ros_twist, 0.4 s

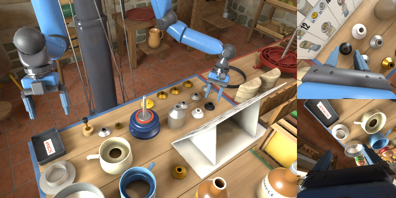R 434 -344 280, 32 -12 -94, 36 93 1, 94. L 508 357 67, 18 -30 -94, -84 -54 1, 47. Base. Camera 987 -317 776, -61 38 -69, 52 85 1

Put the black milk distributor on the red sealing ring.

right_twist: {linear: {x: 0.000, y: 0.000, z: 0.000}, angular: {x: 0.00, y: 0.00, z: 0.00}}
right_gripper: {position: 0.094}
left_twist: {linear: {x: 0.002, y: 0.002, z: -0.007}, angular: {x: 0.00, y: 0.00, z: 0.00}}
left_gripper: {position: 0.047}
cmd_vel: {linear: {x: 0.000, y: 0.000}, angular: {z: 0.000}}
